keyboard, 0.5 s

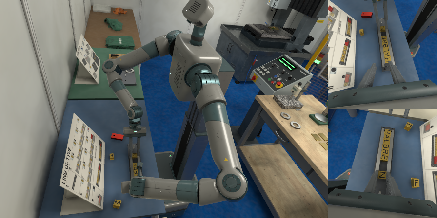R -27 1026 767, 8 90 -44, -98 0 -19, 29. L -10 970 534, -9 87 49, 98 0 19, 46. Camera 1910, 9 64 76, 99 -14 0

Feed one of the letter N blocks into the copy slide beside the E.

R> d6 s32 x11
